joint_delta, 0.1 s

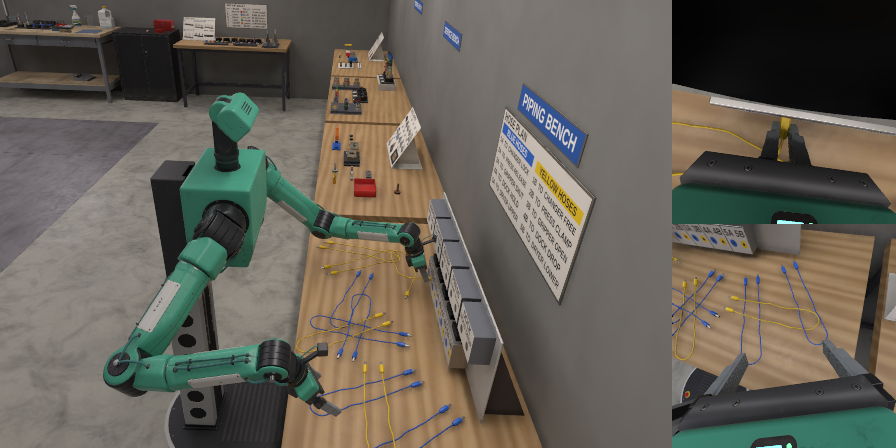R joints -41 49 54 120 85 -75 -31, 383 -557 216, 55 27 -79, 44 -90 0, 110. L joints 42 13 -35 74 21 -82 28, 755 157 68, 41 0 -91, -1 -100 0, 14. Torso joints 732. Base. Camera 387 -1402 1184, 1 87 -50, 100 1 3

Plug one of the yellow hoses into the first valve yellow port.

L500500500499500499500519 B500500500
